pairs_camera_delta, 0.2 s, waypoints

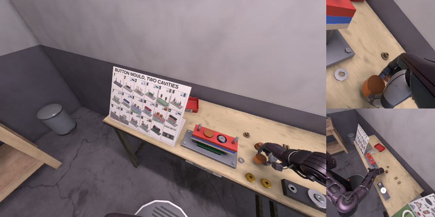R 419 208 508, 0 69 72, 15 -71 69, 22, tips 13 15 104, 12 61 105, 5 38 53, -8 35 48, -18 34 43. Base. Camera 561, 0 -69 -72

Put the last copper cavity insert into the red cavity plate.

position x=-3 y=-23 z=-24 rotation rx=+0.0 ry=+0.0 rz=+0.2 grip=-15 thumb thumb_x=+1 thumb_y=+16 thumb_z=-3 index index_x=+2 index_y=-15 index_z=-3 middle middle_x=+0 middle_y=+0 middle_z=+0 ring ring_x=+0 ring_y=+0 ring_z=+0 little little_x=+0 little_y=+0 little_z=+0 | base forward=+0 left=+0 turn_left=+0.0
